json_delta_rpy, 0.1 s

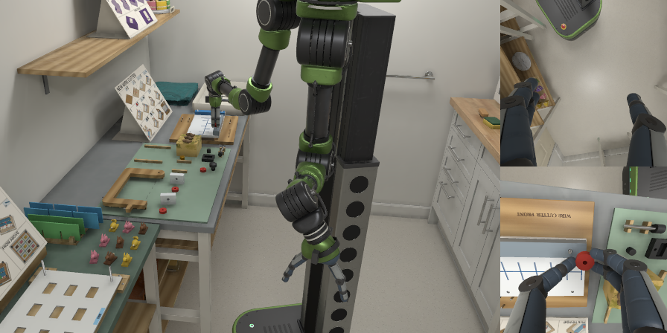R 231 -740 105, 0 4 -100, 11 99 4, 19, tips 0 -19 145, 12 17 146, -12 17 146. L 137 486 168, 0 -6 -100, -78 62 -4, 126, tips 0 75 145, 12 -74 147, -12 -74 147. Base. Camera 482 1324 949, -18 -87 -46, -98 19 3

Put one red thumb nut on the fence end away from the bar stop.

{"right": {"position": {"x": -2.1, "y": -4.9, "z": 1.1}, "rotation": {"roll": -0.1, "pitch": 0.0, "yaw": 1.4}, "grip": 0.03}}
